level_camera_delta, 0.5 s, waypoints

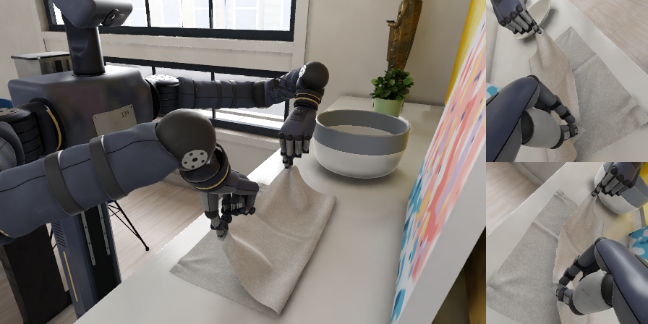R -31 331 467, 0 100 0, 47 0 88, 0, tips 15 39 123, 16 53 125, 7 45 65, -10 42 58, -21 41 52. L 116 332 745, 0 100 0, 47 0 88, 0, tips 14 -39 125, 16 -53 126, 7 -45 65, -10 -43 58, -22 -41 53. Camera 428, 0 41 91, 100 -1 0

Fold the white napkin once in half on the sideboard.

R489513507501500500500t500504498i501496498m500500499r500500500l500500500 L488512507499500502500t502489497i501509497m500500499r499501499l500500500
